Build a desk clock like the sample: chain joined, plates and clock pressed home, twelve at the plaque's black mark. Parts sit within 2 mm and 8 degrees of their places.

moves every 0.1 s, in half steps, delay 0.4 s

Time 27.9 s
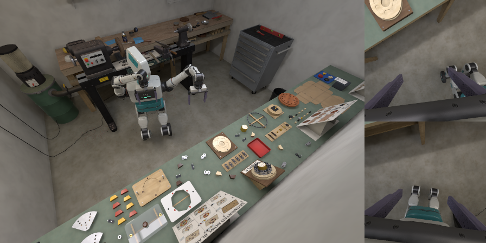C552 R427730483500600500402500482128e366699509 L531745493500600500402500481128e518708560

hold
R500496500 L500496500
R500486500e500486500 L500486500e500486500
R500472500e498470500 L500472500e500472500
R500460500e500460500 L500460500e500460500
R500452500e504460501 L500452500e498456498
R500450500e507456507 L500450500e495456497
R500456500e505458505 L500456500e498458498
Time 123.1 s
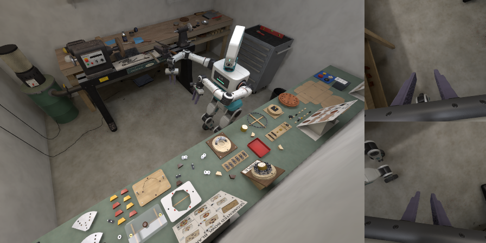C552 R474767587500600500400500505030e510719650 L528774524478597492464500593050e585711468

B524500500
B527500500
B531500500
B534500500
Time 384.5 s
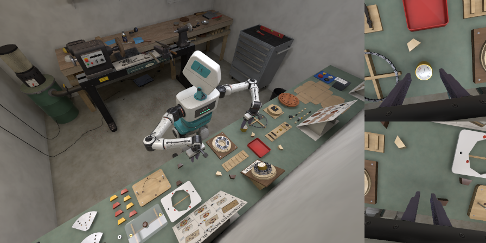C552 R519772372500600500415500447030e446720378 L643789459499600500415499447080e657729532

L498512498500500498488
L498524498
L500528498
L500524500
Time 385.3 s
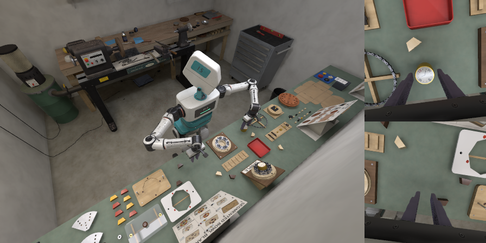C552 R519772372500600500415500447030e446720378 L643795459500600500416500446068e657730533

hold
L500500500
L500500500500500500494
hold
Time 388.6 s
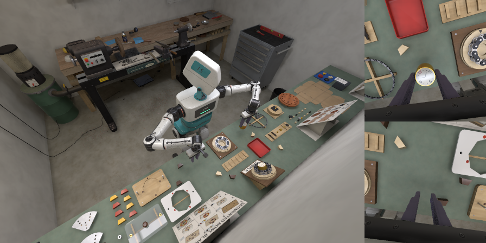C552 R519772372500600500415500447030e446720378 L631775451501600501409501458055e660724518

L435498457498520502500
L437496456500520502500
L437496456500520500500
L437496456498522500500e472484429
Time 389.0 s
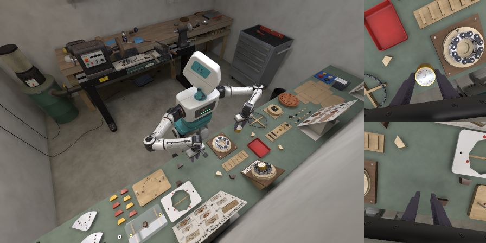C552 R519772372500600500415500447030e446720378 L615775441501600501403501476055e659721497

L437496458498522500500
L437498458500520500500
L440504460500518500500
L451518469498516500500
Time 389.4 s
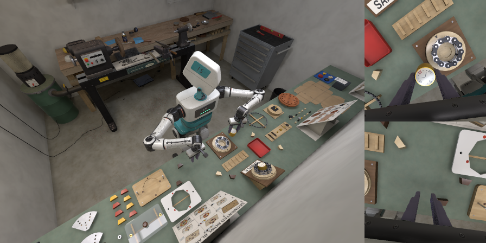C552 R519772372500600500415500447030e446720378 L603775432500600501401500489055e655719484

L464532477498512502500
L480542487
L491548493500502500500
L496542499
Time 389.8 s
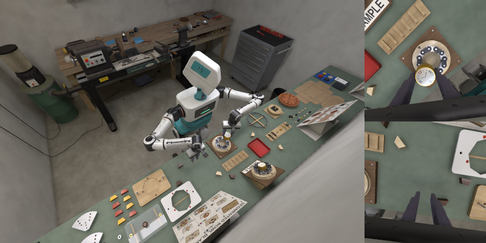C552 R519773372500600500415500447030e446720378 L588775422501600501400501506055e646717466

L498528500
L500514500
hold
hold
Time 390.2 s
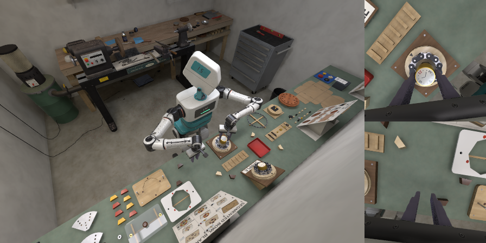C552 R519772372500600500415500447030e446720378 L584785420501600501401500511055e644723463

hold
L500502502500502500500
L500506502498502502500
L500506502
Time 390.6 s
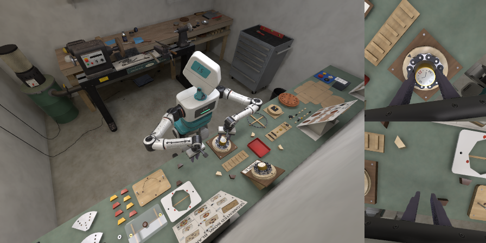C552 R519772372500600500415500447030e446720378 L584787420500600501401500511055e644724463

L502504502500500500500
L500504500
L500504500
L500504500
L500504502
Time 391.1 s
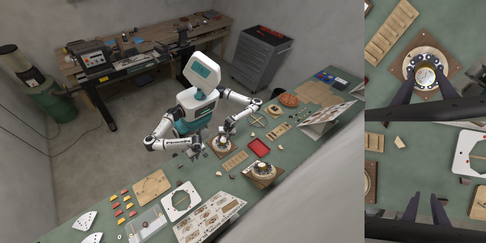C552 R519772372500600500415500447030e446720378 L584789420500600500401500511055e645725464

L500504500
L500504500
hold
hold
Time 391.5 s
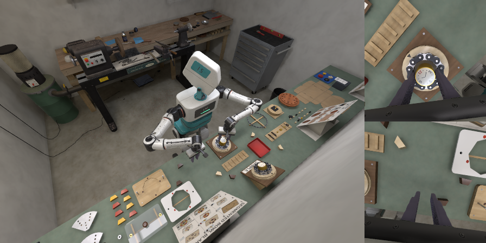C552 R519772372500600500415500447030e446720378 L584790420500600500401500511055e645725464

L500500502
L498498500
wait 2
L500502500
L500504500
L500504500
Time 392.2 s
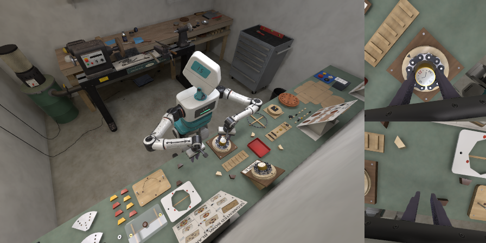C552 R519773372500600500415500447030e446720378 L584790420500600500401500511055e645725464

L500506502
hold
hold
hold
L500502500
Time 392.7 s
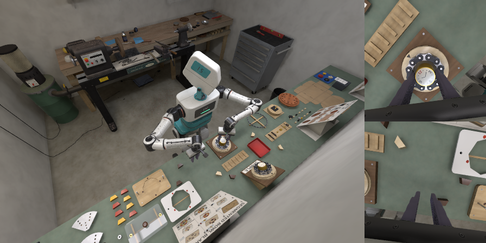C552 R519772372500600500415500447030e446720378 L584790420500600500401500511055e645725463

L500504500
hold
hold
hold
L500502500
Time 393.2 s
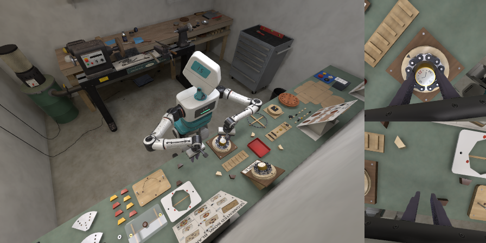C552 R519772372500600500415500447030e446720378 L584791420500600500401500511055e645726464

L500506500
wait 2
L500506500
L500508502
L500510502
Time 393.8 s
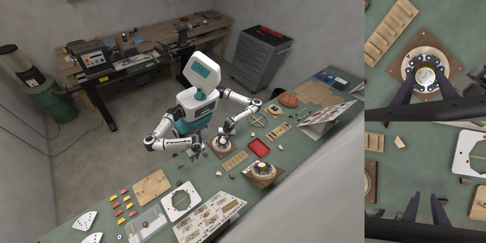C552 R519772372500600500415500447030e446720378 L584792420500600500401500511055e645726463

hold
hold
L500512502
L500514502
L500516502
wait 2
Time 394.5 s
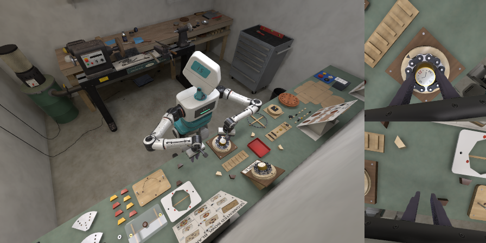C552 R519772372500600500415500447030e446720378 L584792420500600500401500511055e645726463

L500512502
L500508502e500498500
L500506502e500496500
L500502502e500496502
Re500504500 L500500502
hold
L500498502
hold
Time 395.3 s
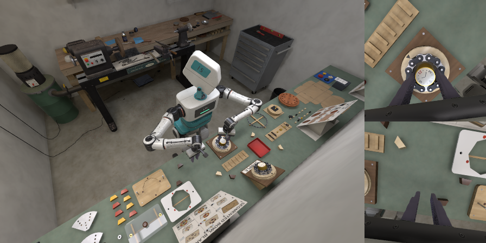C552 R519772372500600500415500447030e446720378 L584792420500600500401500511055e645726464

L500496502
hold
hold
hold
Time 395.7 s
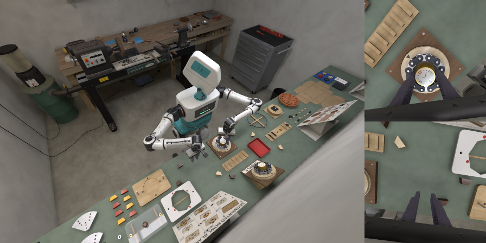C552 R519772372500600500415500447030e446720378 L584792420500600500401500511055e645725464

hold
L500494500
hold
hold
L500496500
L500498500
hold
hold
L500500500500500500530
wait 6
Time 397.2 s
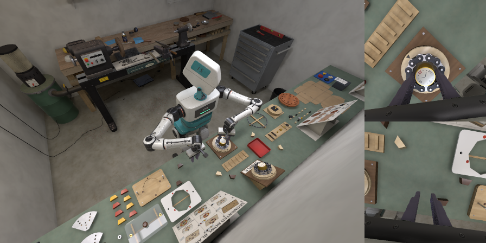C552 R519772372500600500415500447030e446720378 L584792420500600500401500511072e645725464

hold
L500496500
L500490500
L500482500
L500472500
L500462500
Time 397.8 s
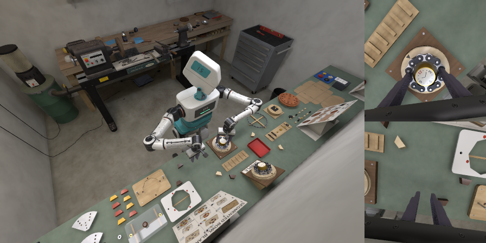C552 R519772372500600500415500447030e446720378 L584792420500600500401500512085e645725464

L500458502
L500460500
L500464500
L500476500
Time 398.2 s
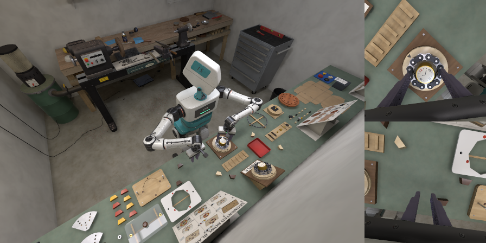C552 R519772372500600500415500447030e446720378 L584786420500600500401500511085e645722464

hold
hold
L500500500
hold
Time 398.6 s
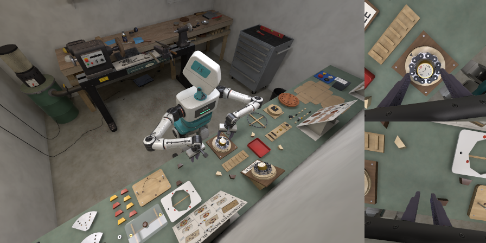C552 R519772372500600500415500447030e446720378 L584778420500600500401500512085e644719464

L507498507500498500500
L521494517500496500500
L537488529500492500500
L550484539500490500500
L559482546500488500500
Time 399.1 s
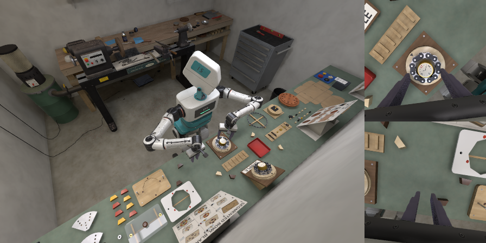C552 R519773372500600500415500447030e446720378 L585778420500600500401500511085e645718465

L564482549502488500500
L566480551502488500500
L566478551502486500500
L566480553502486500500
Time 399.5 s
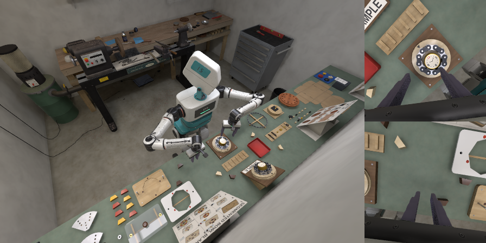C552 R519772372500600500415500447030e446720378 L593775427500600500400500505085e650718472

L566480553502486500500
L564480551502486500500
L564480551500488500500
L560482550500488500500
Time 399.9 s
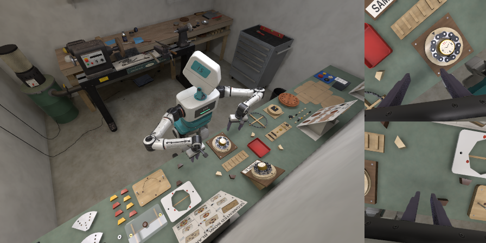C552 R519772372500600500415500447030e446720378 L610770440499600500400499494085e658719495

L555484545502488500500
L545488534502490500500
L534492525502494500500
L521494517
